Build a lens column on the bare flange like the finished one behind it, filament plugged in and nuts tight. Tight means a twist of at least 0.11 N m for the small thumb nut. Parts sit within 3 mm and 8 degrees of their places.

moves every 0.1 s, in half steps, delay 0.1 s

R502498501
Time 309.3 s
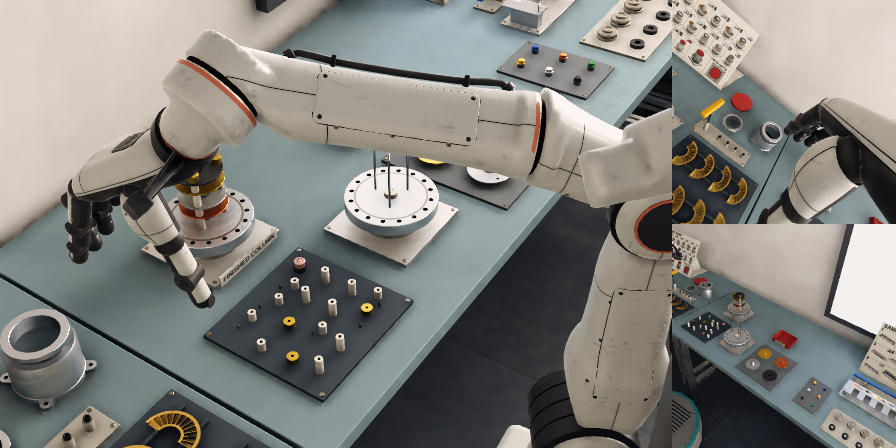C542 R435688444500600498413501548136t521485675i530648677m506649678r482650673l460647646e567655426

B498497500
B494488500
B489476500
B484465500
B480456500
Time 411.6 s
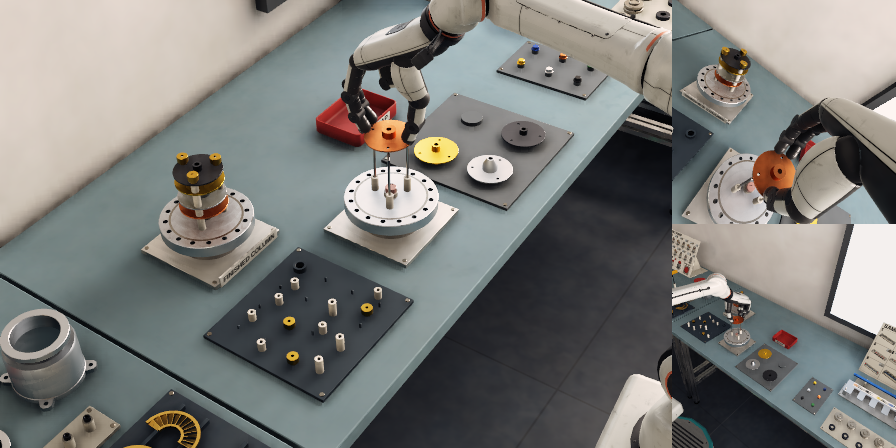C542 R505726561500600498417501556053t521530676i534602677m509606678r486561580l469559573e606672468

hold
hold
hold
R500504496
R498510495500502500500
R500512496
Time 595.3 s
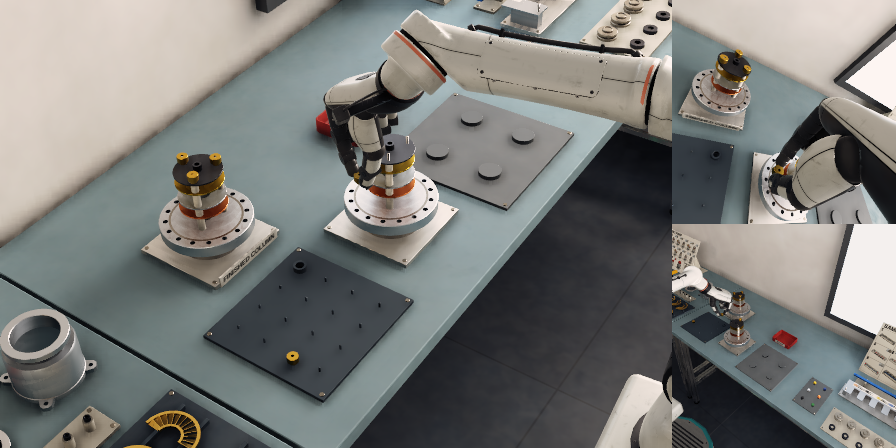C542 R496729540500600499443501582003t521549676i523583678m509564589r485561580l469560572e610672463

R541474558502464501500
R541482558502464501500
R544486557500464500500
R545492558500464500500
R544500552500466500500
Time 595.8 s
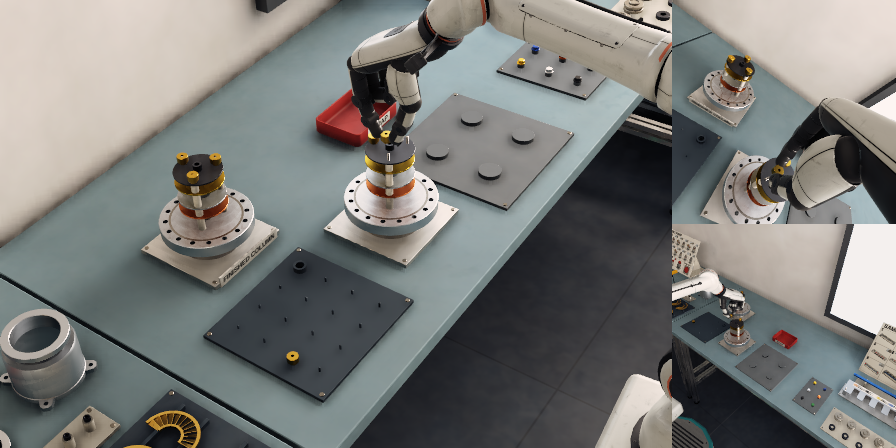C542 R506722555500600498418501557003t521549676i523583678m509564589r485561580l469560572e609672464

R533518539500468500500
R519530523500474500500
R508524509500486500500
R503508502
hold
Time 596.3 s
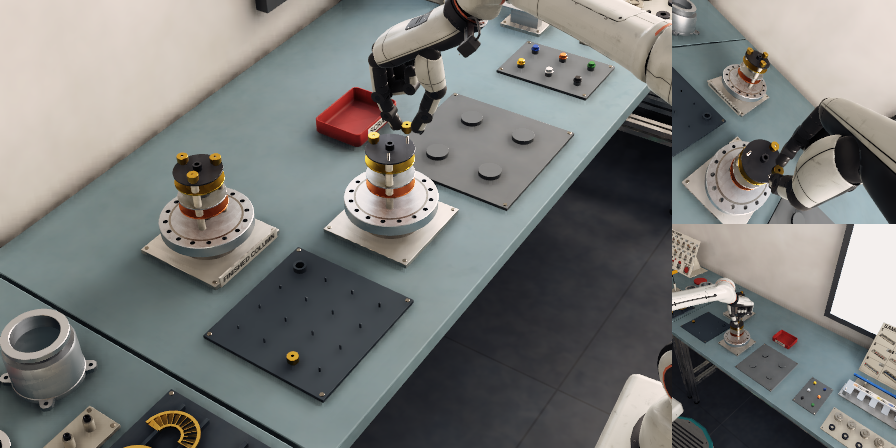C542 R512727564500600498406500535003t521549676i523583678m509564589r485561580l469560572e606672470

Rt502509498
hold
hold
R499500497
hold
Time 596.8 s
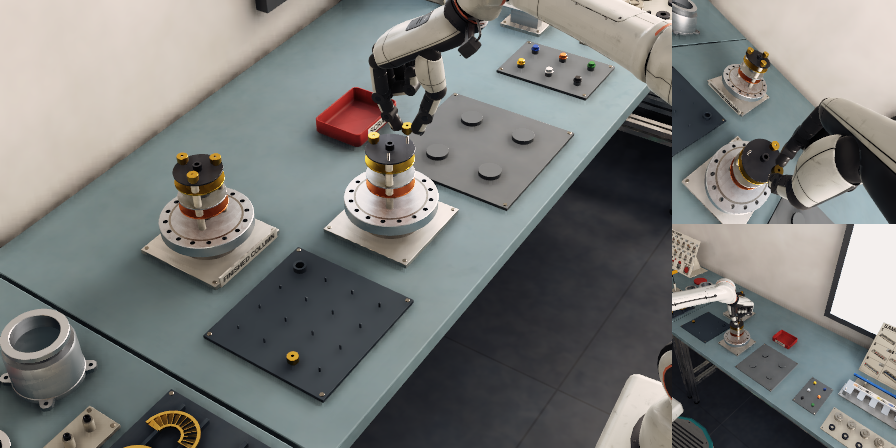C542 R512727564500600498406501535003t522549676i523583678m509564589r485561580l469560572e606672470

R499500497
hold
hold
R503498499
R503502499
R502506504
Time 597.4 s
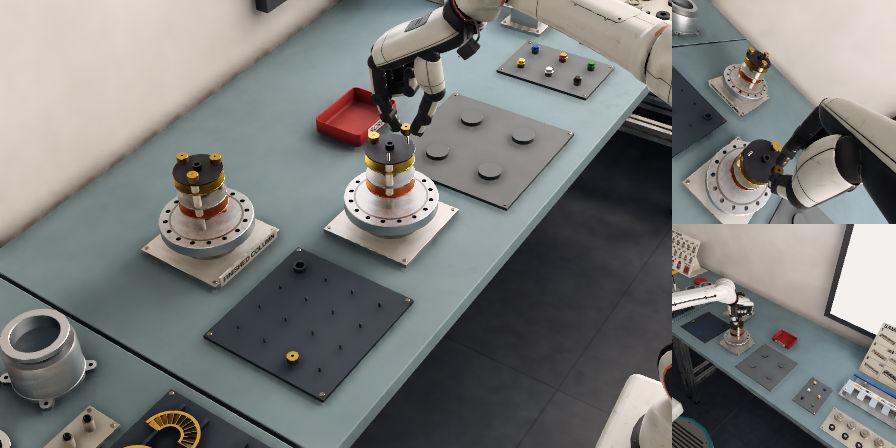C542 R512727563500600498406501535003t522549676i523583678m509564589r485561580l469560572e606672470

R502510504
R502514501
R502512501
R500506500
hold
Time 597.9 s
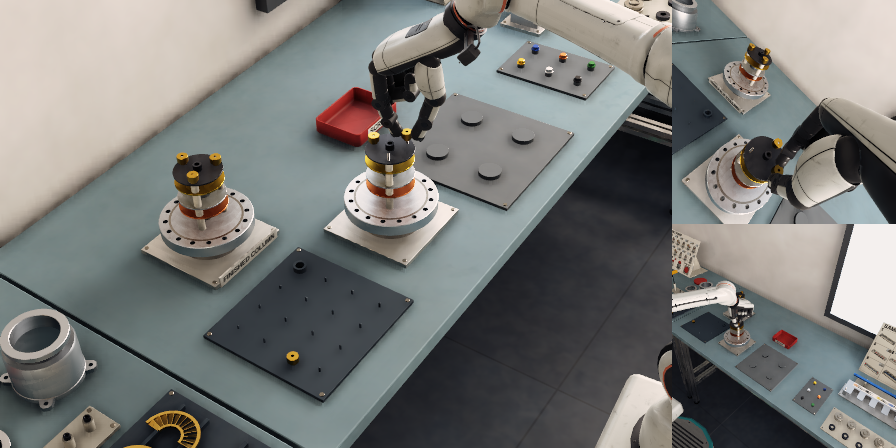C542 R512730564500600498406501535003t522549676i523583678m509564589r485561580l469560572e605672470

R501498498
hold
R501502498
R500510500
R500512500500512500500
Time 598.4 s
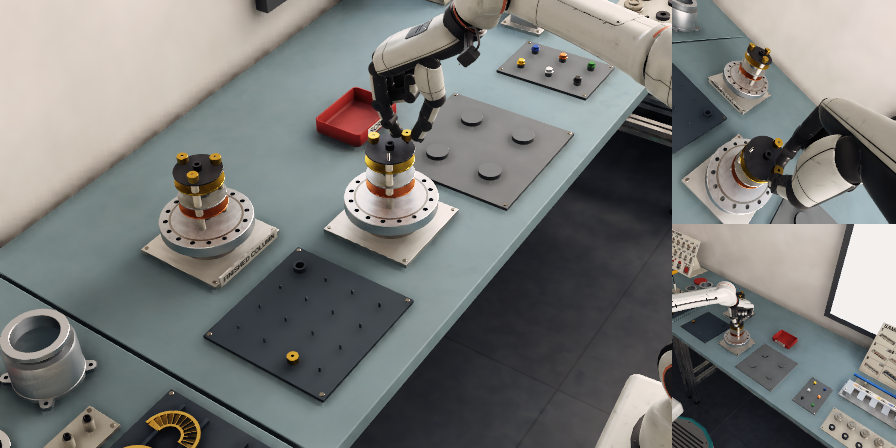C542 R512730564500600498406501535003t523549677i523583678m509564589r485561580l469560572e606672470

R500506500500536500500
R503504499500554500500
R503504499500558500500
R503504499501558498500
R501504498501558498500
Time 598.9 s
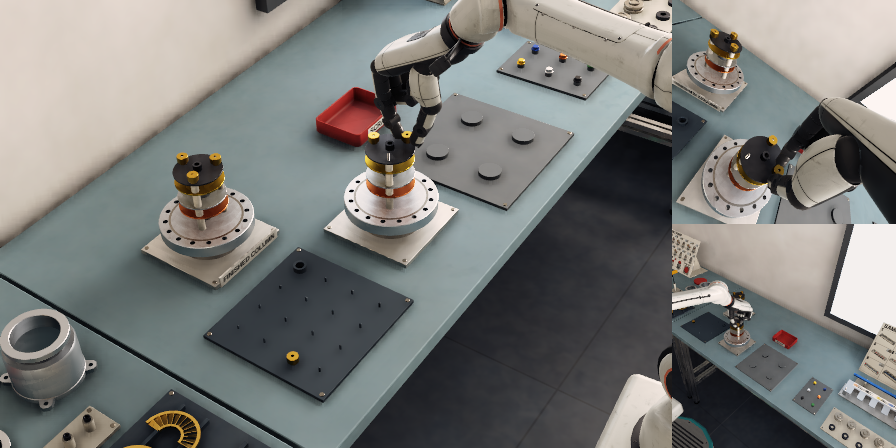C542 R513731565499600498423501564003t522548677i523582678m509564589r485561580l469560572e608672465

R501504498501558498500
R500504500503546499500
R500504500
R500502500501504498500
hold
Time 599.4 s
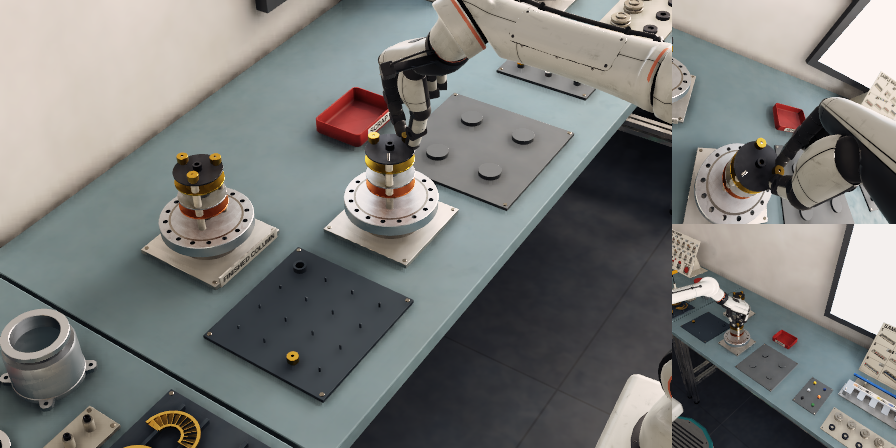C542 R514731565498600499456500590003t522548677i523582678m510564589r485561580l469560572e609672464

hold
R501500498t501505499i500496499
R499496497t500499500i500499500
R498496496i500501500
R497496494i500499500
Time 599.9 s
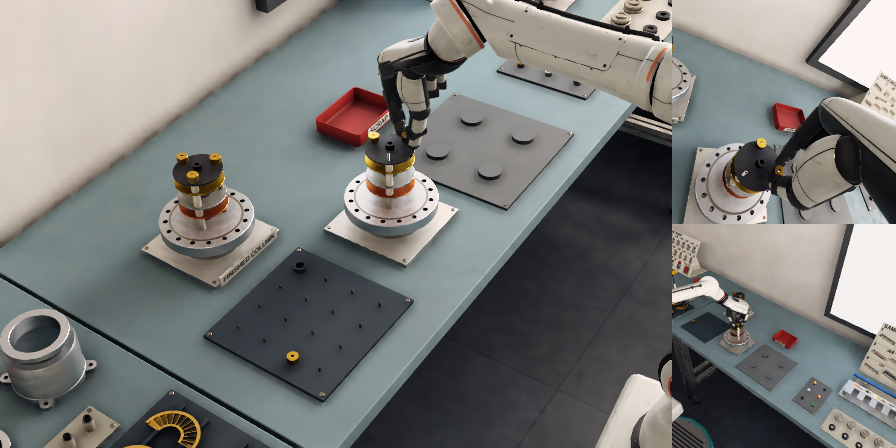C542 R514731565499600499456500590005t521547677i523583679m510564589r485561580l469560572e609672464

R490496473i500500499
R487498458t500499500i500500499
R506500478i500499499
R529500510i500501500m500499502r500499501l501499501
R544502520498500499500m500500503r500499502l500499502
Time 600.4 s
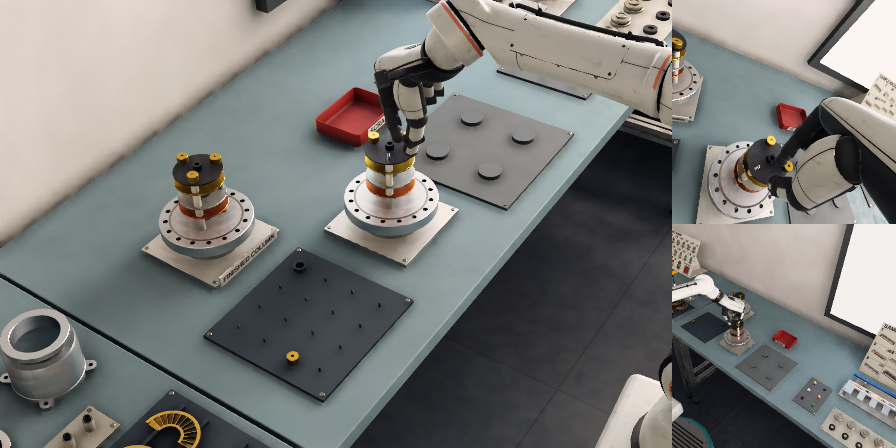C542 R513731559498600499456500590007t521546677i524584678m510564589r485562579l469560572e611672462

R552502525i498502500m500500503r500499502l500499502
R536502550r500499502
R495500562i499489497
R468502532i500497499m500498504r500498504l501499503
R462502490i500499500m499499507r500498507l501498505
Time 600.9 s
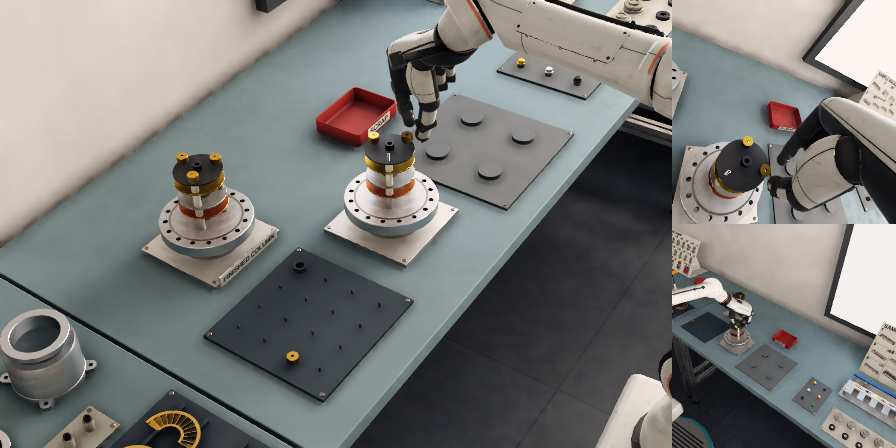C542 R517731570499600498456501590008t521546677i522586678m510564593r485560583l469558575e609672465

R458496476t502501500i500501501m499501505l500500504
R455498479t509502500m500500503l500500502
R475502458t513509499m500500503r500500502l501500502
R509504443t509512498
R536502465t502503500m499499503r500500502l501499503
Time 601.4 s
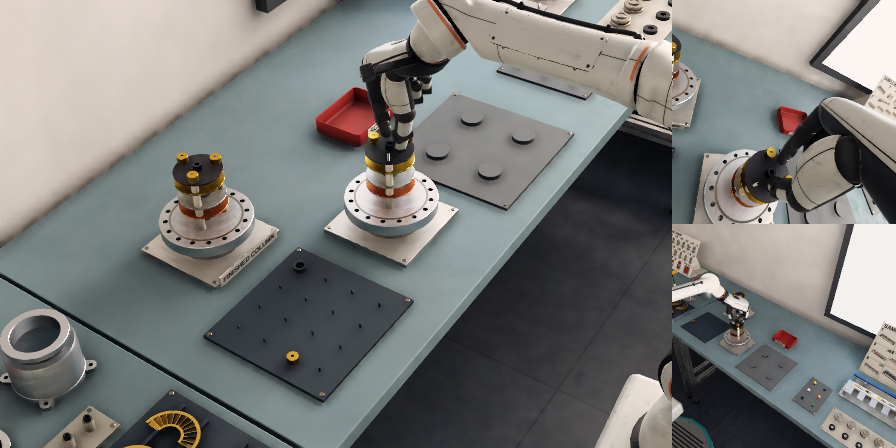C542 R509731562499600499457501590007t523546677i522587679m509562600r486558590l469557580e606672466

R541502505t498500500m500499503r500500502l501499503
R543506517r500500502
R549504519t498499500i499497499
R525502537i499493498m499500501
R490504554i500493498
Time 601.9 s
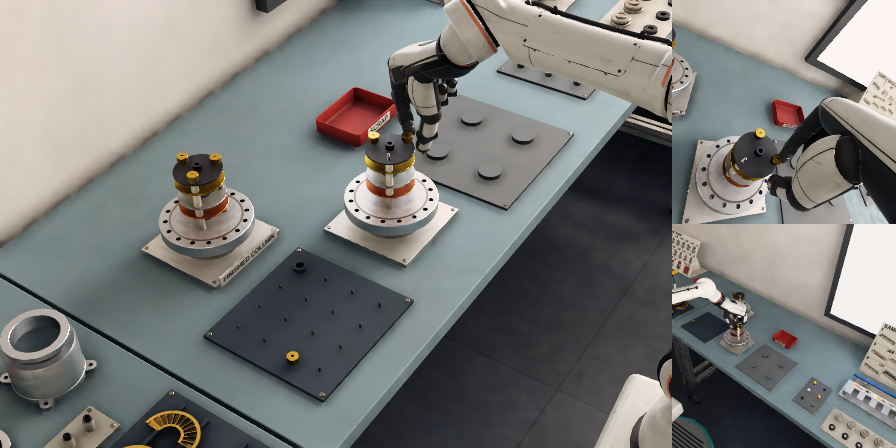C542 R518731562498600500456500590008t522547676i522592679m509562604r486557593l470556584e613672461

R470502533i500499500m500500501r500500501
R465500496i500501500l500500501
R458496481
R454496481t508504500
R478498462t510510499
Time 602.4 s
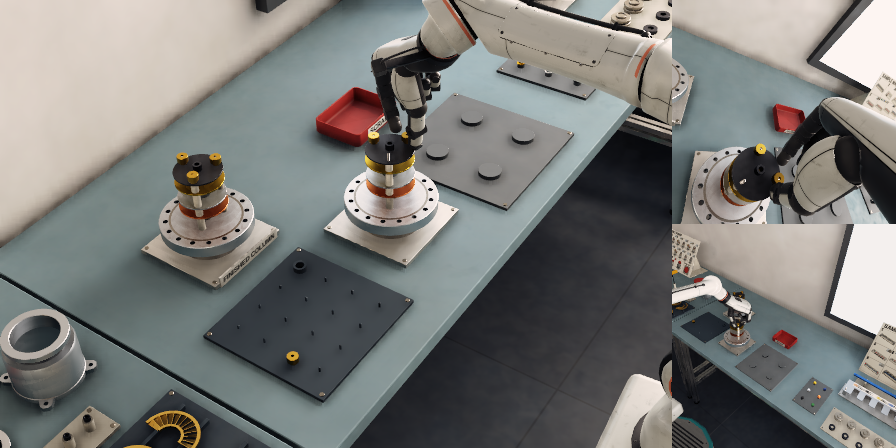C542 R512732567499600498456501590015t514538678i522586678m509562605r486557593l469556584e606672467

R514502443t505507498
R533498466t501501500
R536500505
R543506517
R553504521t499499500
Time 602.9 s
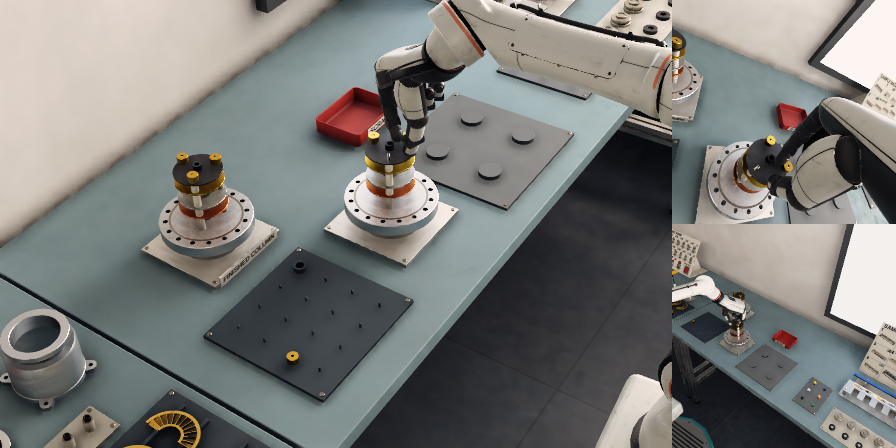C542 R513731560498600499456500590008t522547677i523590679m509562605r486557594l469556585e611672462

R532502541i499491499
R493502558i500493499
R470500533i500499500
R462498494
R456494480
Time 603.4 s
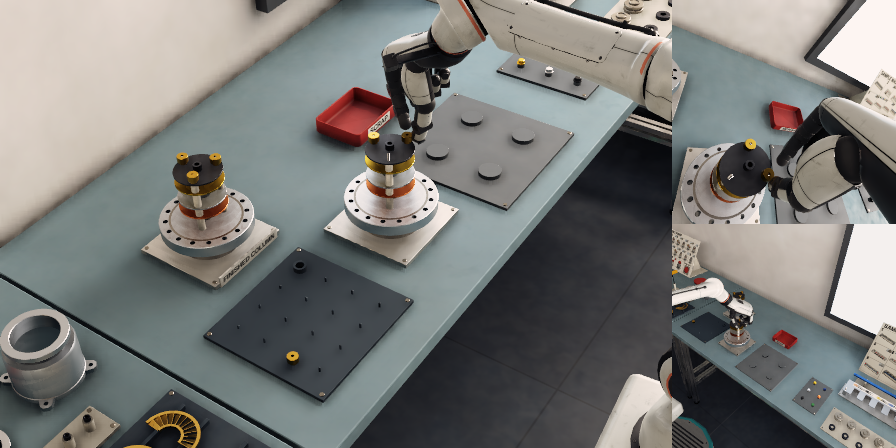C542 R515732569499600498456502590008t517545677i522586678m509562605r486557594l470556585e607672466

R454494481t508503500
R480496463t511510499
R517500445t506510498
R537498468t501502500
R538496506t498499500
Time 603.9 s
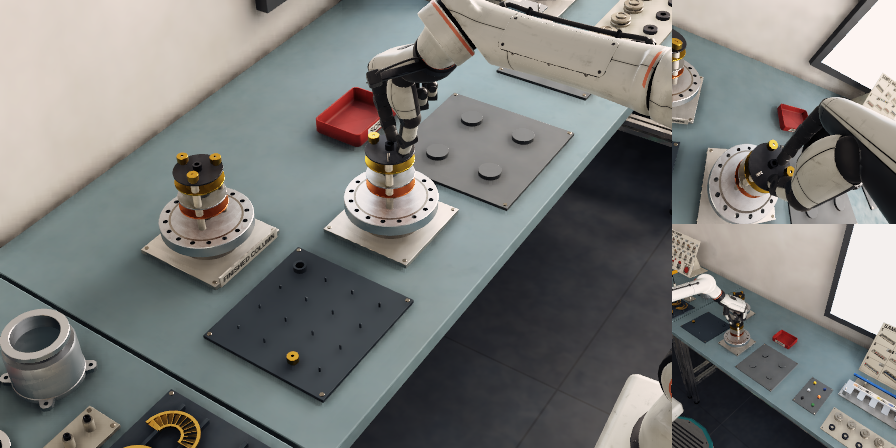C542 R512731560499600500457500590006t524548676i522587679m509562606r486557594l469556585e609672464

R542502519
R551500524
R522498538i500490497
R481498554i501493498
R463500529i500499500
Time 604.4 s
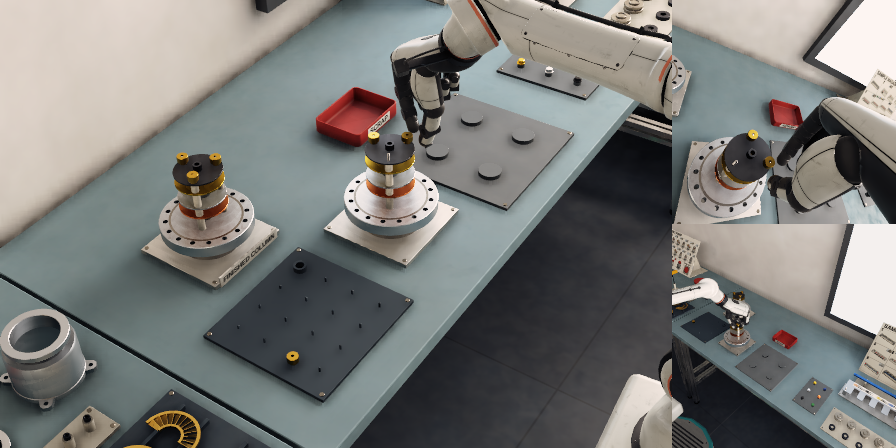C542 R518731567498600499456500590006t522546676i522585678m509562605r486557594l469556585e611672462

R463500493i500502501
R459498479
R457502478t511505500
R479504460t514511499
R512500447t509512498
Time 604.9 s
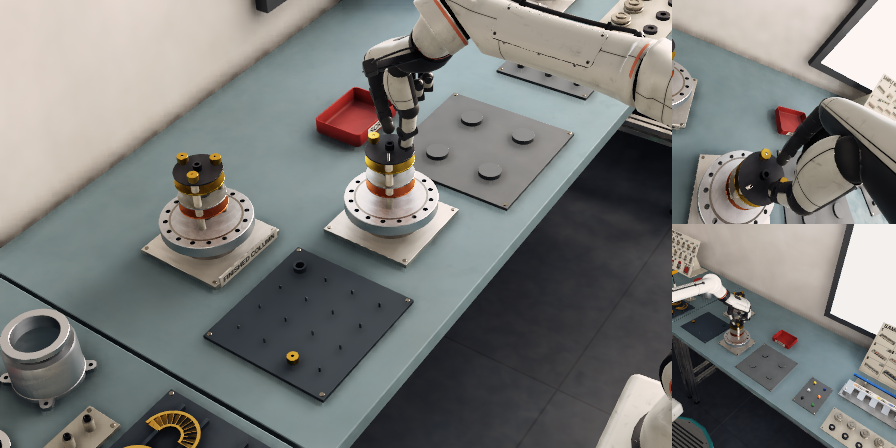C542 R508731565500600499456501590010t521543677i522586678m509562605r486557594l469556585e605672467

R535498467t501502500
R542498503t497499501
R541504516
R546504519t498499500
R522500538i499491498
